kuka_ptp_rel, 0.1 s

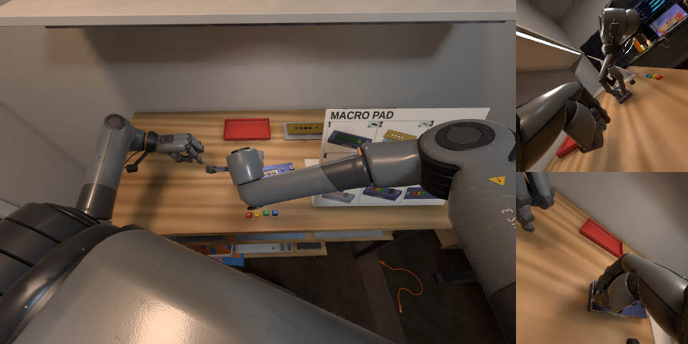R joints 87 12 -104 100 39 -70 113, 445 190 42, 0 0 -100, 98 22 0, 7, tips 16 36 124, 25 60 125, 6 58 124, -14 43 56. L joints -13 31 29 107 102 -87 -71, 420 359 66, 25 -47 -85, -40 75 -53, 0, tips 23 -44 81, 23 -47 124, 6 -44 75, -13 -41 67. Torso joints 632. Head 22 56. Camera 116 27 595, 52 21 -83, 37 -93 0

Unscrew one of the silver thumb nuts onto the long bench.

R: PTP_REL {A1 0.44, A2 1.52, A3 -0.99, A4 0.72, A5 -1.46, A6 4.51, A7 -3.83}
R: GRIP(0.0)
L: PTP_REL {A1 0.01, A2 -0.04, A3 -0.05, A4 -0.13, A5 -0.04, A6 0.00, A7 -0.14}
SET_torso({t1 0.9})
